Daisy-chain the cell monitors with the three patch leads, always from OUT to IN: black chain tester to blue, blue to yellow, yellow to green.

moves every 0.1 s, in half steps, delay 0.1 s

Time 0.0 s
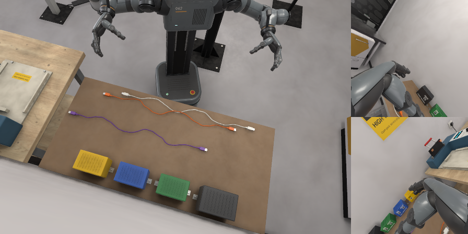C569 R438679398555525420416521449096t517487622i529606624m506607625r482607621e406725505 L607690397439523424422502563096t517513622i529394624m506393625r482393621e644733516

hold
R500494500 L500494500
R500480500e500482500 L500482500e500482500
R500464500e500464500 L500464500e500464500
R500454500e498454499 L500452500e501454498
R500450500e496452495 L499448502e503452495
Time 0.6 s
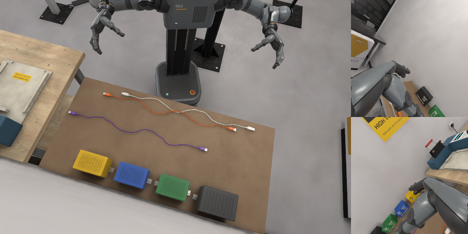C569 R438673398555525420416521449096t517487622i529606624m506607625r482607621e405721505 L607684397439523424422502563096t517513622i529394624m506393625r482393621e644729515

R500454500e498456499 L500454500e501456498
R500460500e502460501 L500460500e499460502
R500470500e504468508 L500472500e494466508
L500486500
hold
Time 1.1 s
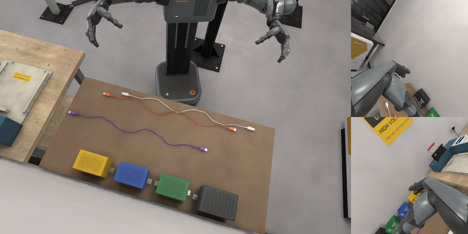C569 R438662398555525420416521449096t517487622i529606624m506607625r482607621e405710505 L607674397439523424422503563096t517513622i529394624m506393625r482393621e644717515

hold
hold
hold
B501500499
B506500491
